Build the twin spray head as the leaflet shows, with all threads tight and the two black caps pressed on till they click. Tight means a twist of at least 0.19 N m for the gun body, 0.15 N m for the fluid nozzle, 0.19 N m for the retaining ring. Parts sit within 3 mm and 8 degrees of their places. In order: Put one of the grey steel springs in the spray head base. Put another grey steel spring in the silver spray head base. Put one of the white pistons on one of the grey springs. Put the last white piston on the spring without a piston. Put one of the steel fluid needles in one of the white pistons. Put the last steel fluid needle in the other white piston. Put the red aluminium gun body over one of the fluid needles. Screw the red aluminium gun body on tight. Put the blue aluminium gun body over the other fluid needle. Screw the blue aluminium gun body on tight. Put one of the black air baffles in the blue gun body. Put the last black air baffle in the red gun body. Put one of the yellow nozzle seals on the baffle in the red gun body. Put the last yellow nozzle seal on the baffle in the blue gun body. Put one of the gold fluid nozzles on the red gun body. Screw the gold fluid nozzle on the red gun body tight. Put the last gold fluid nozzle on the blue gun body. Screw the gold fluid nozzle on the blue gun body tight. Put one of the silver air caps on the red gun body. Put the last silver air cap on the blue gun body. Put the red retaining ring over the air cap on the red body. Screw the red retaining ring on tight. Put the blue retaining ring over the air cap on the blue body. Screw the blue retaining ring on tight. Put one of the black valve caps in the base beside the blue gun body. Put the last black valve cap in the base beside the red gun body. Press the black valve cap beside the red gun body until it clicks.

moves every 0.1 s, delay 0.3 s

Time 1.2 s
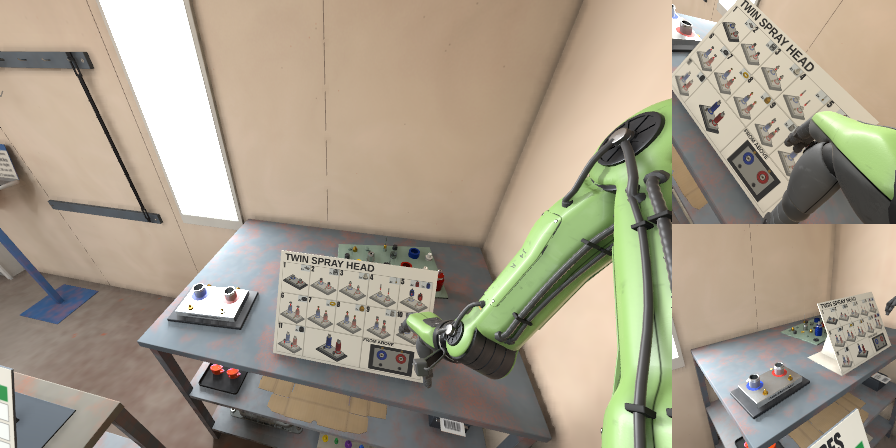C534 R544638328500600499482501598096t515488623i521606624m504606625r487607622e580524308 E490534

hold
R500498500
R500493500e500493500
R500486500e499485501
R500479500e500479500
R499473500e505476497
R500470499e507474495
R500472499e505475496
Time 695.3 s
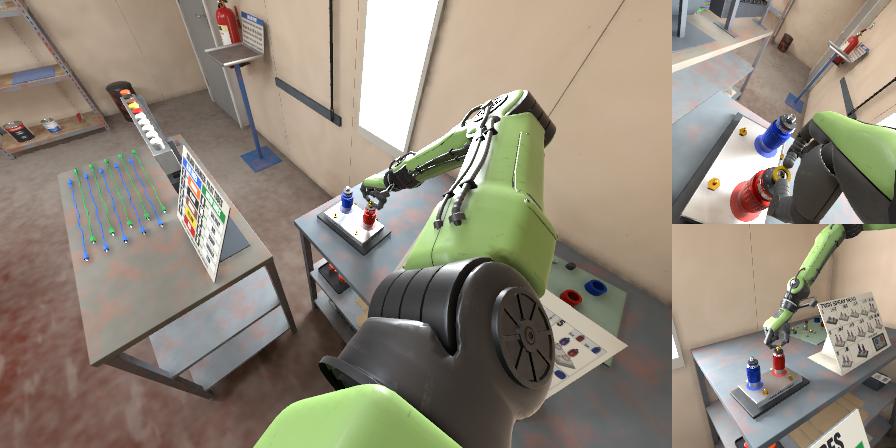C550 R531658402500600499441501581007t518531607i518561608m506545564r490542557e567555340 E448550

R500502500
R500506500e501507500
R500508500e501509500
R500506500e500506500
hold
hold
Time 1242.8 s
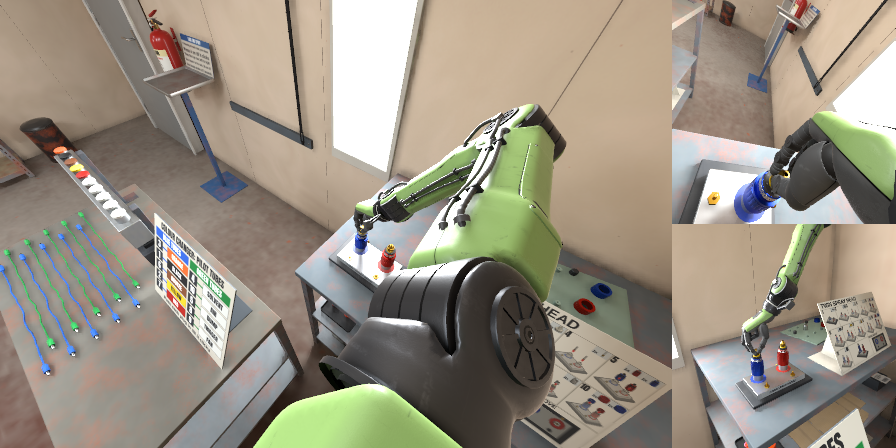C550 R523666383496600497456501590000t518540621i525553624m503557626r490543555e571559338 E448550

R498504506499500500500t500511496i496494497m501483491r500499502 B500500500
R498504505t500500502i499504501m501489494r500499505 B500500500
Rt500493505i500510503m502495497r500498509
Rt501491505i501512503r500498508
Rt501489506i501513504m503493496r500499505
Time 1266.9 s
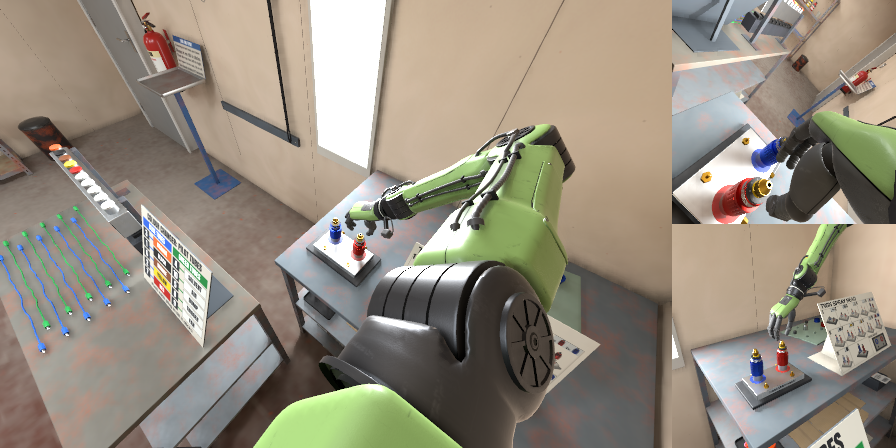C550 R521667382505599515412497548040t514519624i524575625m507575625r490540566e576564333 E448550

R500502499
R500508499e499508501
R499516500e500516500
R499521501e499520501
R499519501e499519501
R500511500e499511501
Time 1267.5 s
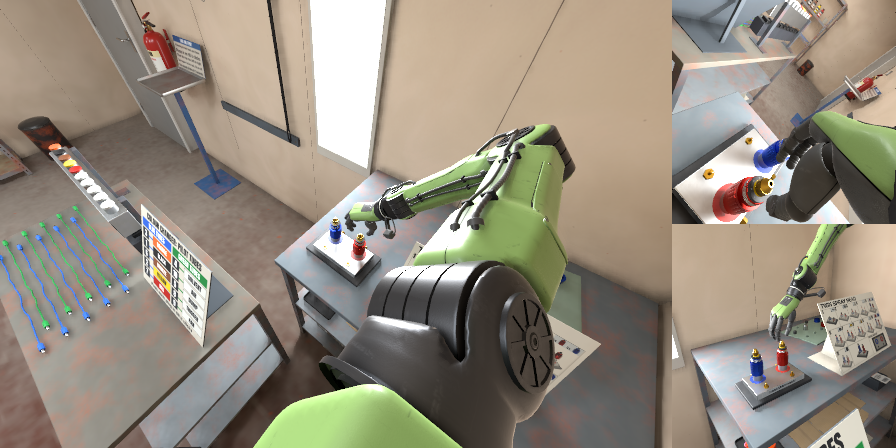C550 R521667382505599516411498545040t514519624i524575625m507575625r490540566e576564333 E448550

Re500503500
hold
hold
hold
Rt501501500i500499500m500499500
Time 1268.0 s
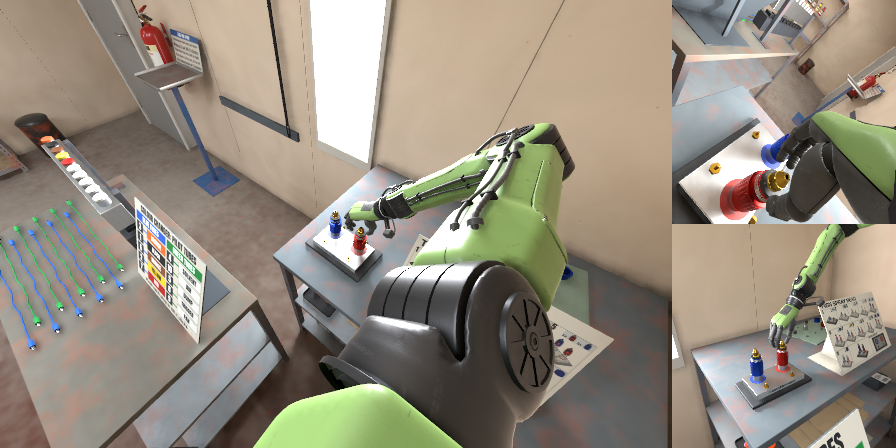C550 R521667382505599515411498545040t514519624i524575625m507575625r490540566e576563333 E448550

Rt501505500i500495500m500495500
hold
Rt500504500i500495500m500495500
Rt500503500i500495500m500495500
Rt500503500i500495500m500495500
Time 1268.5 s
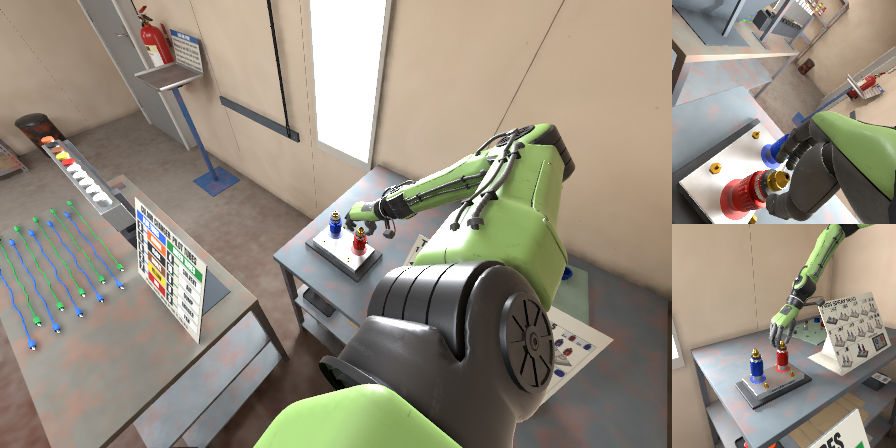C550 R521667382505599515411498545035t515522624i524572626m507572625r490540566e576564333 E448550

Rt500503500i500494500m500495500
Rt500503500i500494500m500495500
Rt500504500i500494500m500495500
Ri500494500m500495500
Rt499504500i500494500m500495500
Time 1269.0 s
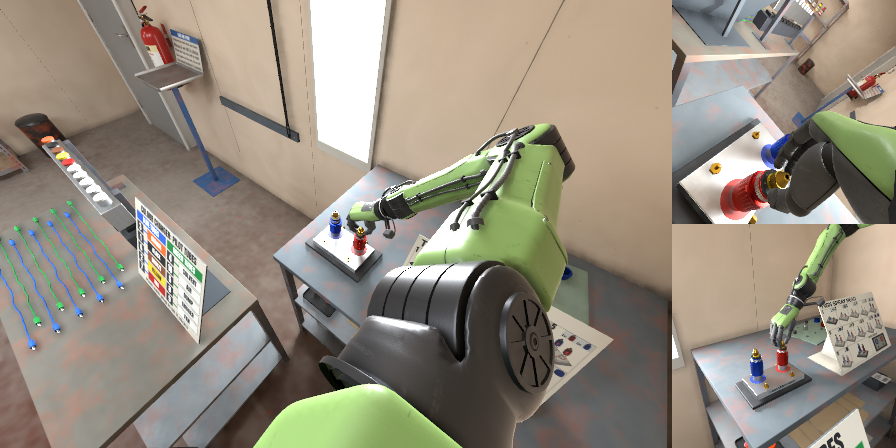C550 R521667382505599515411498545022t515527624i524564626m506564625r490540566e576564333 E448550

Rt499500500i500498500m500499500
Rt500504499i499497499m500498499r500500499
Rt501509498i499496498m499496498r500500497
hold
R500500500t501510498i499494498m500495498r500500497
Rr500500497
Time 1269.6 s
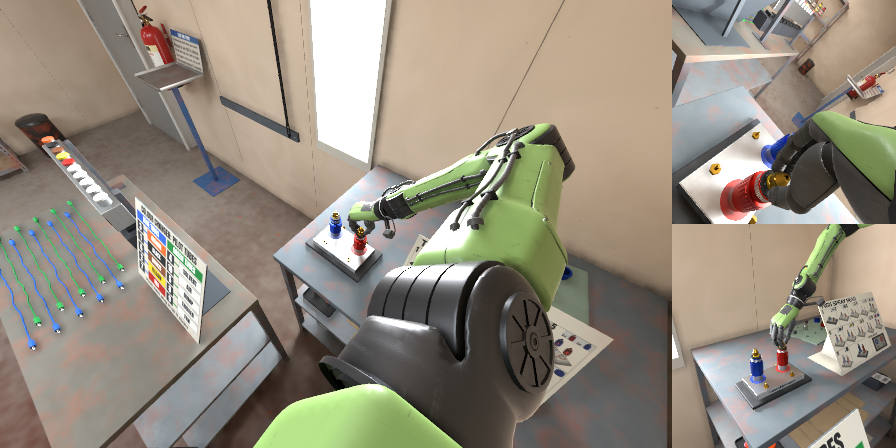C550 R521667382505599515411498545015t515529624i524558626m507560626r490540566e576564333 E448550

Rr500500497
Rr500500497
hold
Rr500501497
hold
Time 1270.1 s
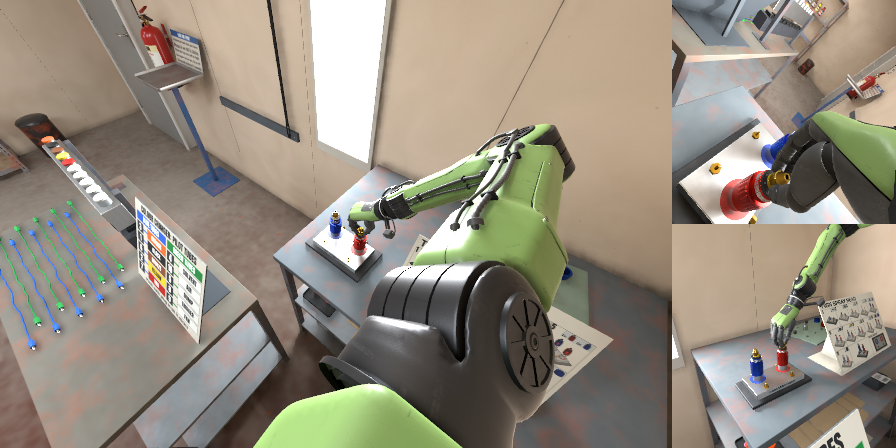C550 R521667382505599516411497546013t516530624i524558626m507559625r490540561e576564333 E448550

R500501500498509502500t501516495i498491497m499493497
R500502501496523506500t502524491i497487495m499489495r499501499
R500503501495533509500t503524491
R501502501495536510500t504525491i497487495m499488495r500501499
R502502502495537512500t507525491
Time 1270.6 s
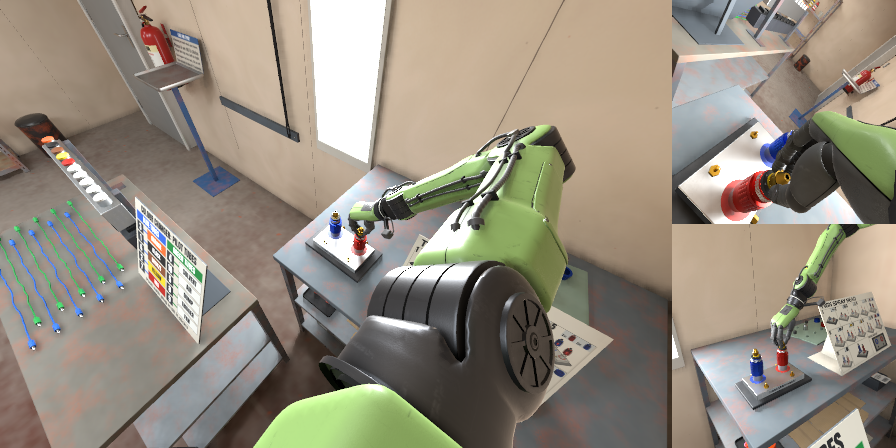C550 R521667382504599513415497553012t515531624i524557626m506558625r490542557e576564333 E448550

R503501502496537513500t510524491i498489496m499487494
R503500501498528510500
R503500501499514505500t515524491m500486493
hold
Rt517522492i496489495
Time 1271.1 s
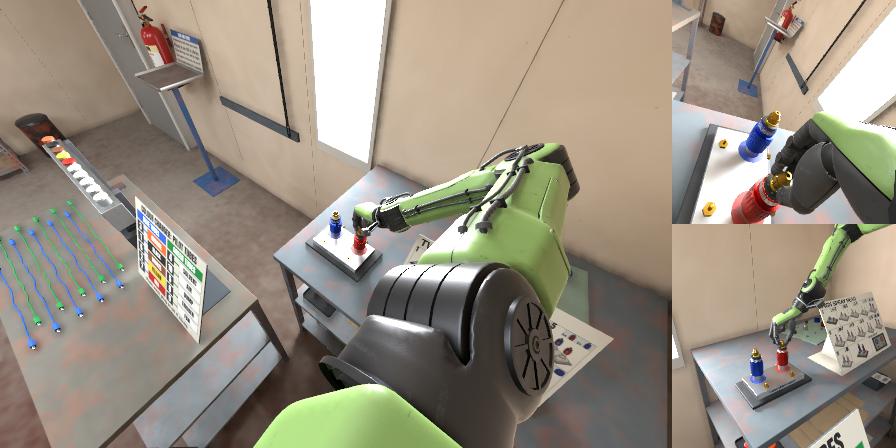C550 R521667382490599506464491593009t507533623i525554625m505559626r490543556e580569330 E448550

R500500501501501500500t515521493
Rt508510498i498495498m500493497
Rt499500500i501500500m500501500
Rt500499500i500502500m500502500
R501500501t500498500i500503500m500503500
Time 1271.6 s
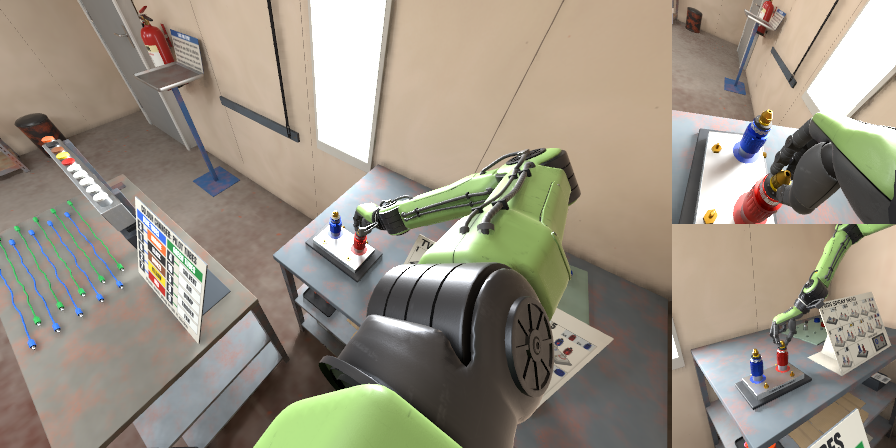C550 R521667382488599507470490595008t507533623i525555625m505559626r490543556e580570328 E448550

R501500501t501497500i500504500m500503500
Rt504492501i500512500m500508500r500499503
Rt507488501i499514500m501510500r500499505
Rt506492501r500499505
Rt504498501i499505500r500499506
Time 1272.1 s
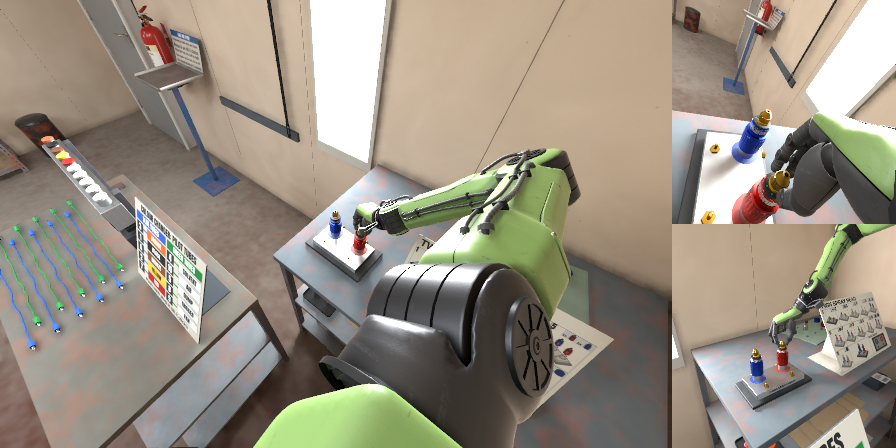C550 R522667382489599507471490595017t506529623i526559625m505563626r490543556e580570328 E448550

Rt502501500i499501500r500499505
Rt502501500
hold
Rt501500500r500500501
hold
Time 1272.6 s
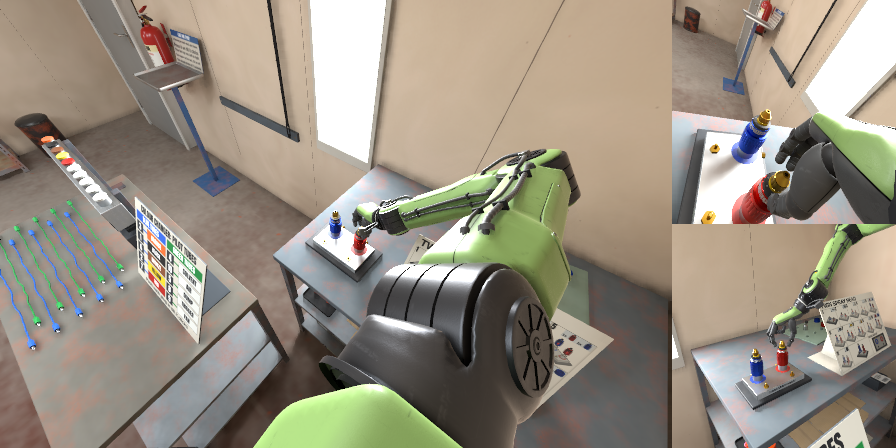C550 R522667382488599507471490595036t514521624i524572625m506572626r490541565e581571328 E448550

hold
R500497500e500496500
R500490500e500489500
R500481499e499480502
R500476499e499475502
R500477499e501478499
R501483499e501484498
R501491499e501492499
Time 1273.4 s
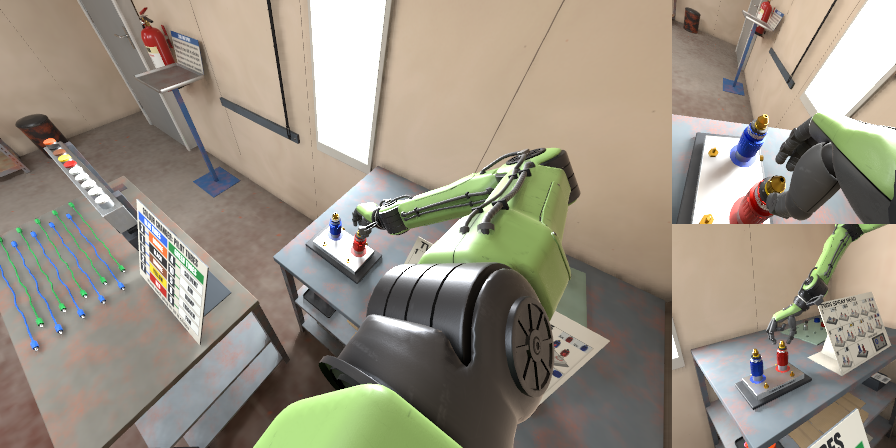C550 R521667382488599507471490595035t515521624i524572625m506572626r490541566e580570328 E448550

Re500497500
hold
R499500501
hold
Rt500497500i500503500m501503499
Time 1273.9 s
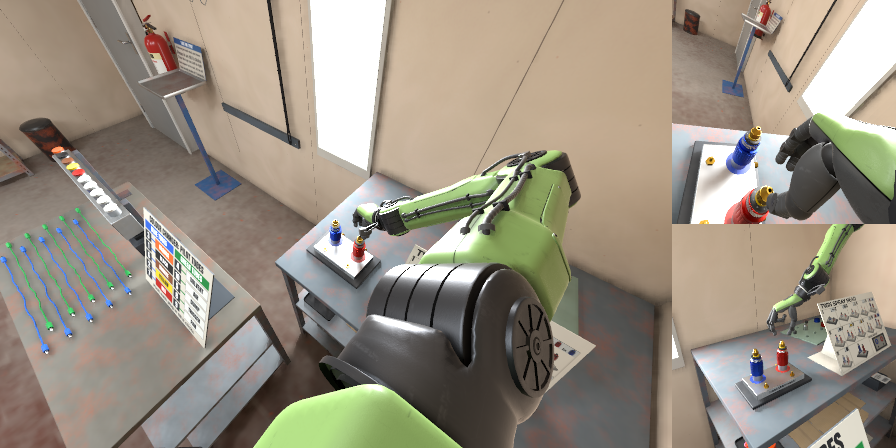C550 R522667382488599507471490595035t515521624i524572625m506572626r490541566e581571328 E448550

R502501501500499499500t500494500i500506500m501506499
R506503504499497499500
R511505508499494498500m500503500
R515506511499492497500
R519506512499490497500
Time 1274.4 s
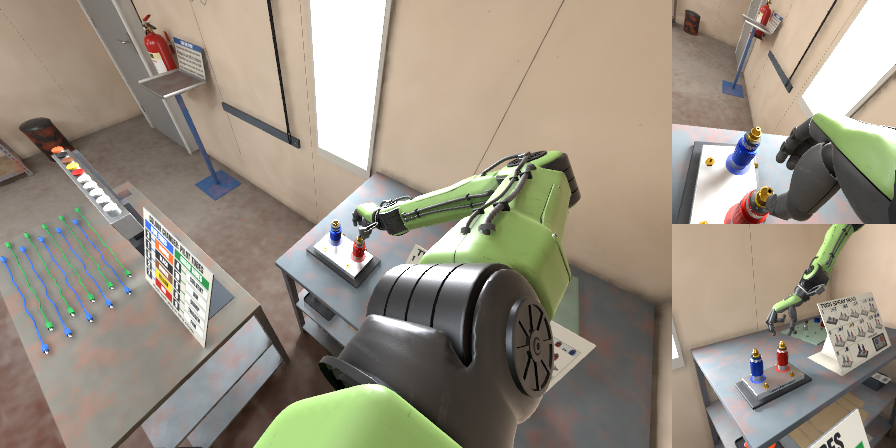C550 R522667383489599507470490595041t515519624i524575625m506575625r490541566e581571328 E448550

R522505512499488497500
R525504512499488497500
R527502511499488497500
R528500511499488497500
R529498510499488497500
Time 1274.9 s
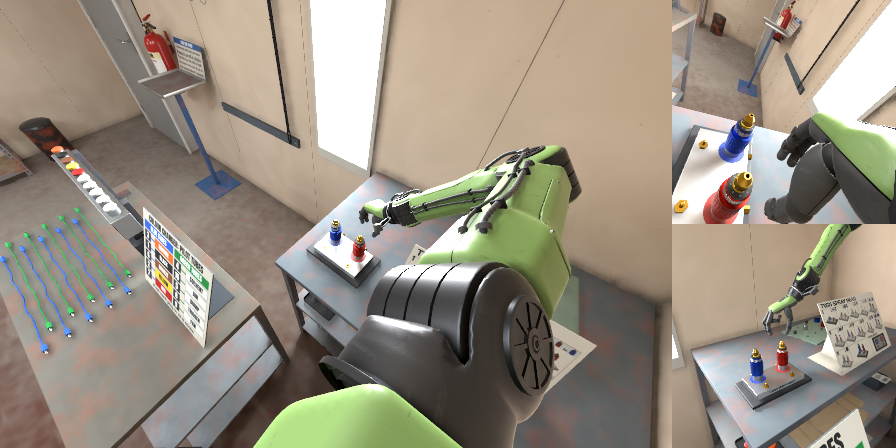C550 R530670388492600504456493589047t515516624i524578625m507578625r490541566e580569328 E448550

R530496509499488498500
R531493508500487498500
R531491506500487498500
R531489504499488498500
R530487503499488498500
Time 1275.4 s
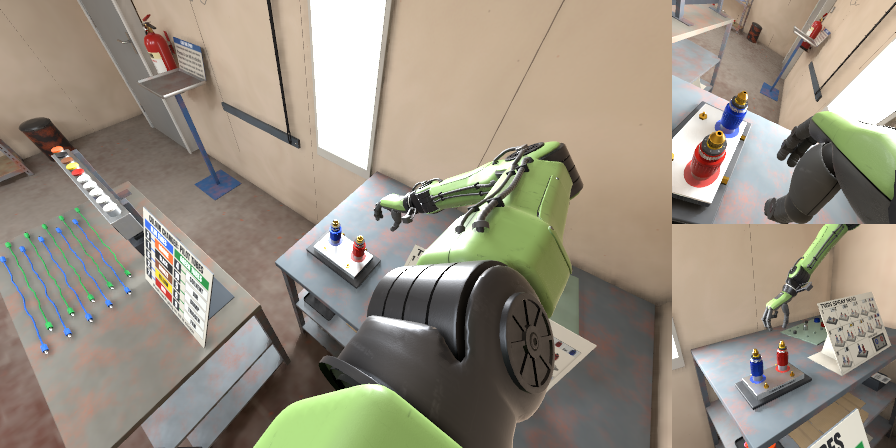C550 R545670393496600501437497578047t515516624i524578625m506578625r490541566e580568329 E448550

R530484503500488498500
R527484501500489499500
R523484500500490499500
R516487499500492499500
R511491499500495499500
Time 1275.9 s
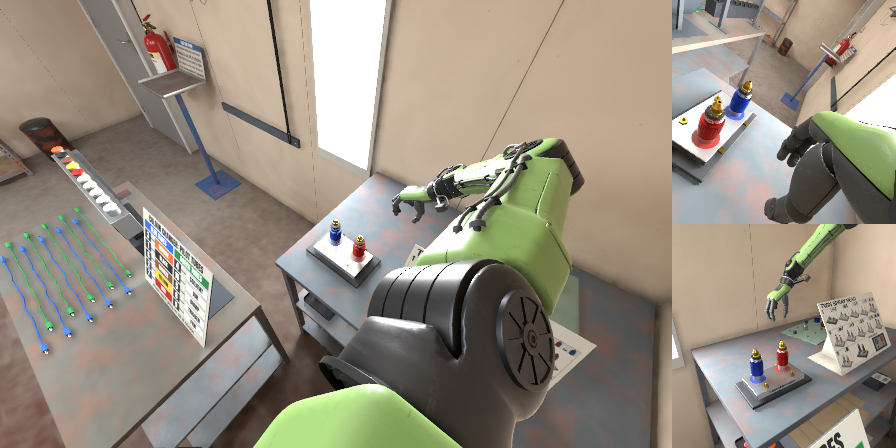C550 R561664396499600500421500561047t515516624i524578625m506578625r490541566e580567329 E448550

R505495499
R502498499500499500500
hold
hold
hold
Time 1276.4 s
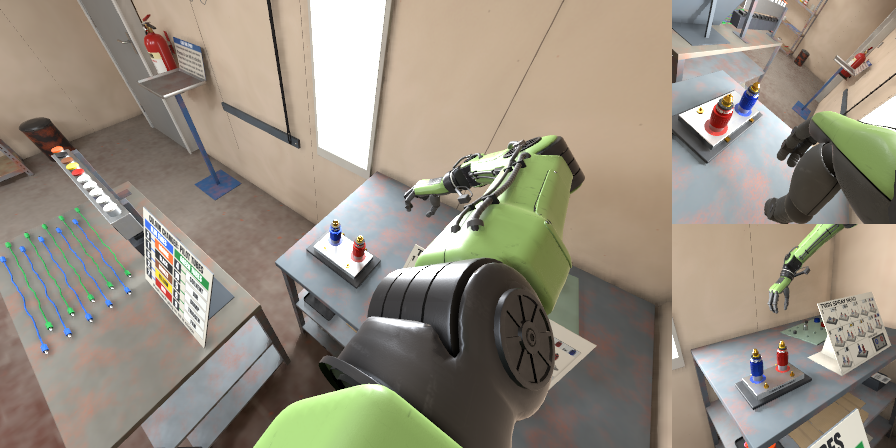C550 R569658396501600500414501551047t515516624i524578625m506578625r490541566e579566330 E448550

B500500494
B500500483
R500500500 B500500469
R502500500 B500500456
R503500499 B500500444
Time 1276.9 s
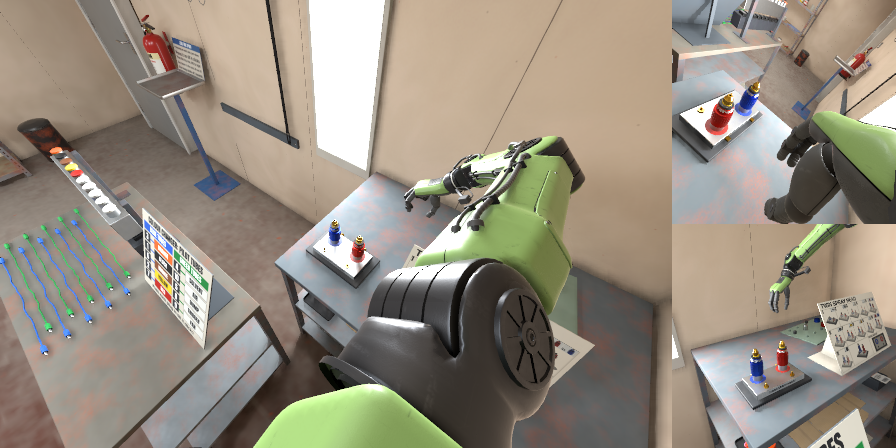C550 R569658395501600500414501551047t515516624i524578625m506578625r490541566e579567330 E448550

B500500435
R501499499500501500500 B500500428
B500500423
B500500421
R500500499 B500500421
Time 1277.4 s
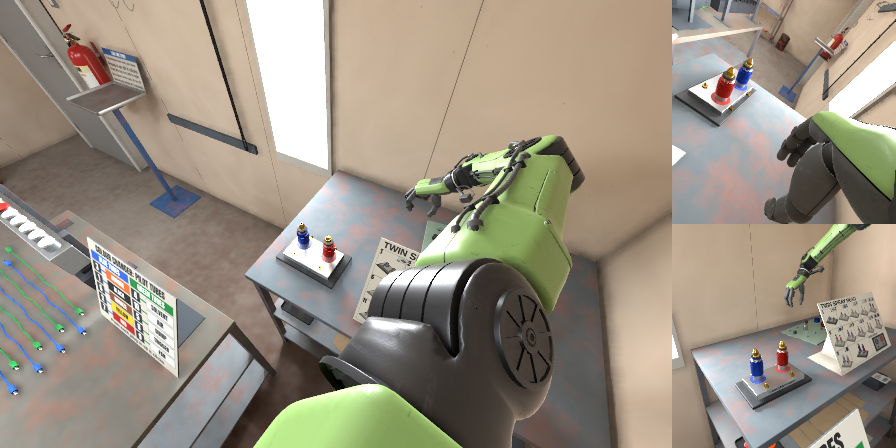C550 R570658395500600499414501551047t515516624i524578625m506578625r490541566e577567331 E448550

B500500423
B500500429
B500500436
B500500446
R498499500 B500500457
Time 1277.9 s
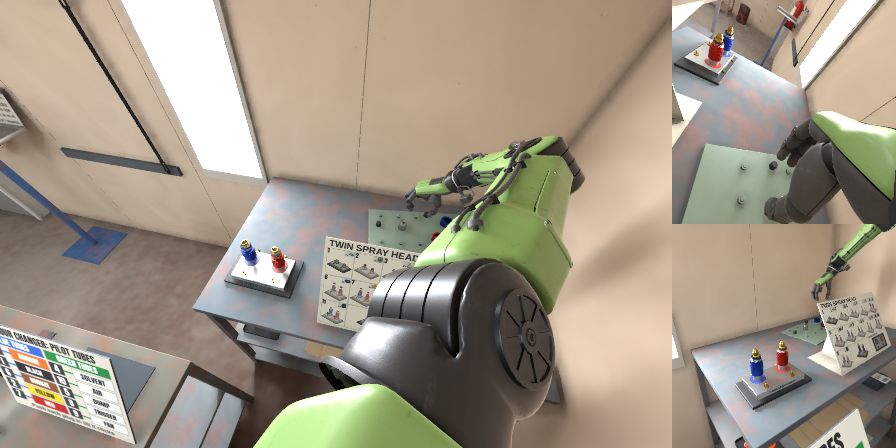C550 R570658396500600499414501551047t515516624i524578625m506578625r490541566e576567331 E448550

B500500470
R497499500 B500500484
R497499500
R497500500
hold
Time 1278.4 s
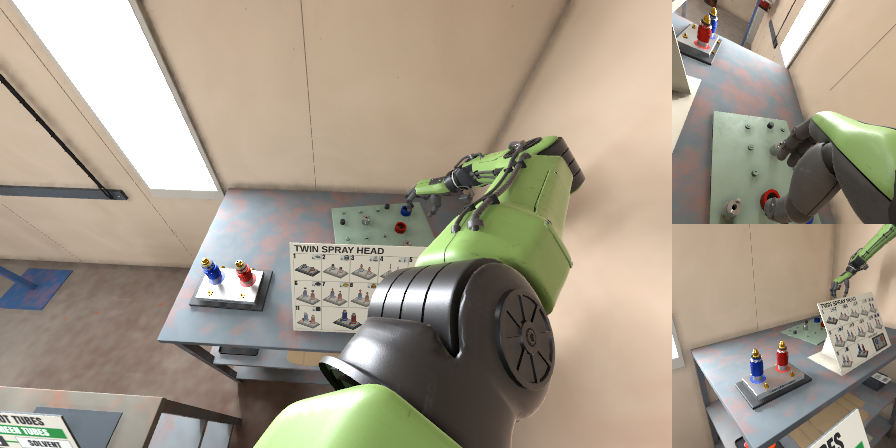C550 R570658396500600499414500551047t515516624i524578625m506578625r490541566e579567330 E448550

hold
hold
R499500500t500499500i500501500m500501500
R497499500
R496499500500499500500
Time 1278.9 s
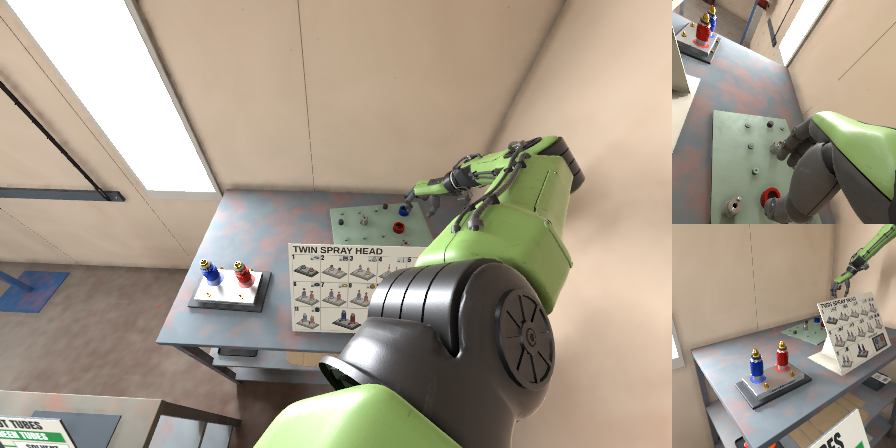C550 R569658396500600500414501551047t515516624i524578625m506578625r490541566e580567330 E448550

R496499500
R497499500
R497499500
hold
hold
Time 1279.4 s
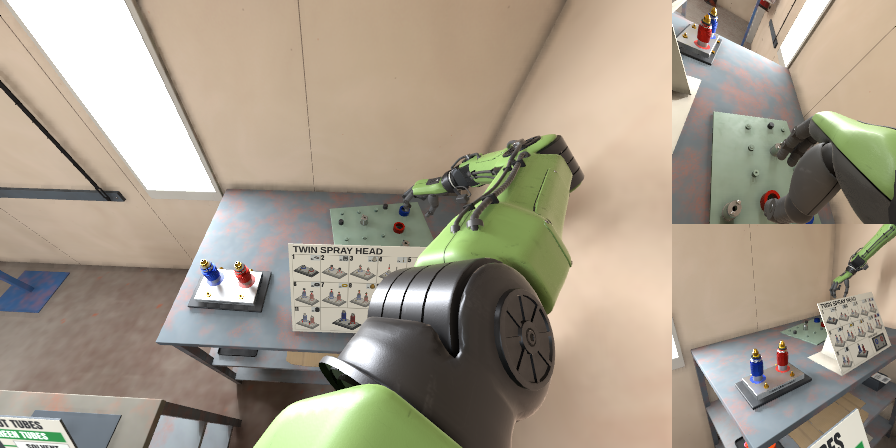C550 R568658396500600500414501551049t515515624i524579625m507579625r490541566e579566330 E448550

R500500499500500500500
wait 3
R500501500
R500506500e500506500
R499512500e500513500
R500519500e500519500
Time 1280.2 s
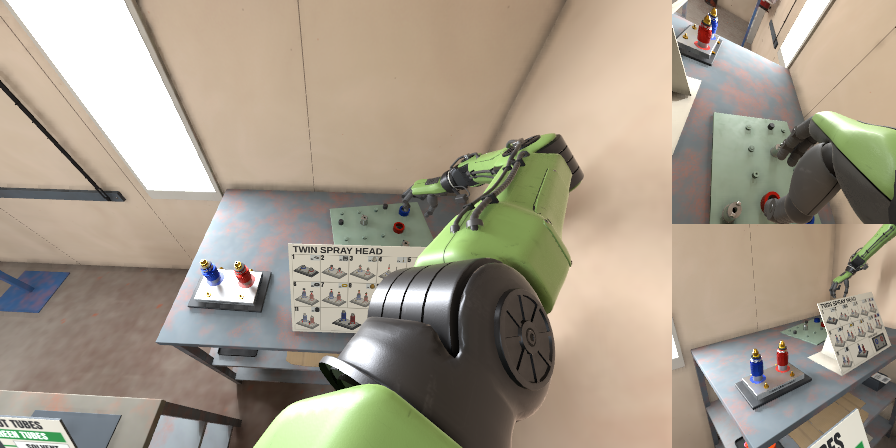C550 R567658396500600499414501550049t515515624i524579625m507579625r490541566e579566330 E448550

R500525501e501523499
R500529500e501525498
R500527501e501524499
R500525501e501524499
R500523501e500523500
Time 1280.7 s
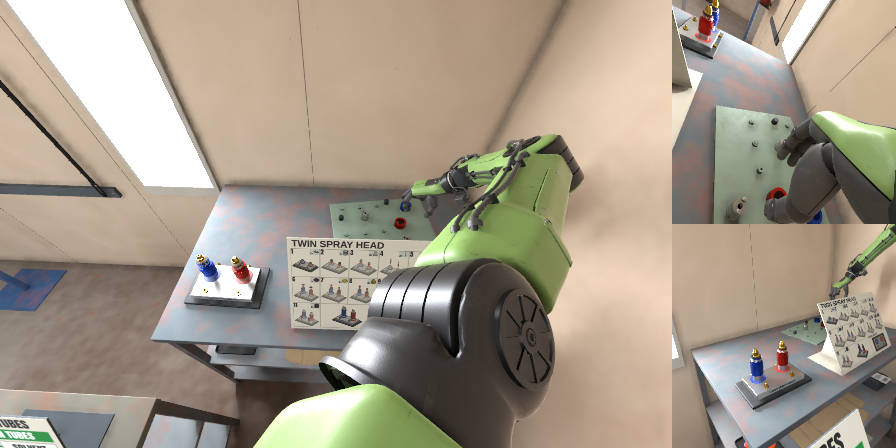C550 R567659395501600500414501551049t515515624i524579625m507579625r490541566e579565330 E448550

R500524501e500523500
R500524502e500523500
R500524501e500523500
R500524501e500523500
R500525501e500524500
